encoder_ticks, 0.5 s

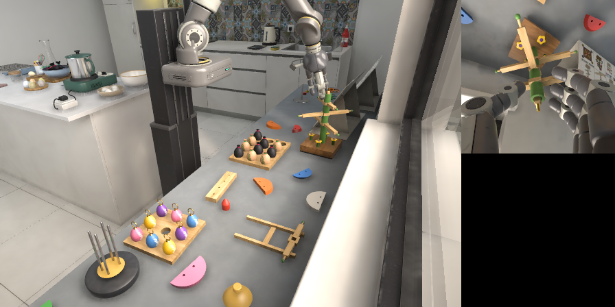R joints -43 29 -29 119 -126 -32 54, 561 198 1079, 22 19 -96, -40 91 9, 41, tips 0 -33 175, 30 30 178, 0 31 178, -30 31 178. Torso joints 922. Base. Camera 840 -1044 1451, -45 76 -48, 87 49 -3
1554,2372,1716,3398,619,1685,2663,41,0,-33,175,30,30,178,0,31,178,-30,31,178,922,0,0,2048

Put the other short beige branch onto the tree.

1585,2318,1654,3479,599,1686,2643,41,0,-33,175,30,31,178,0,31,178,-30,31,178,922,0,0,2048
